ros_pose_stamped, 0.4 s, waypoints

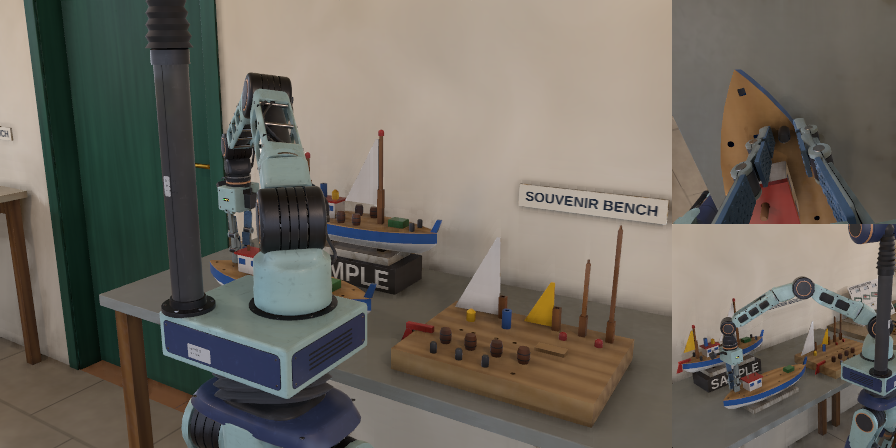R 436 493 74, 0 0 -100, 100 1 0, 28. Base. Camera -812 -680 609, 79 55 -26, 57 -82 -1
pose: {position: {x: 0.4360, y: 0.4930, z: 0.0738}, orientation: {x: -0.705, y: -0.709, z: -0.001, w: 0.000}}
gripper: {position: 0.0276}
base: {forward: 0.0000, left: 0.0000, turn_left: 0.000}

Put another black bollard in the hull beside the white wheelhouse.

pose: {position: {x: 0.4342, y: 0.4812, z: 0.1328}, orientation: {x: -0.705, y: -0.709, z: 0.000, w: 0.000}}
base: {forward: -0.0001, left: 0.0001, turn_left: 0.000}
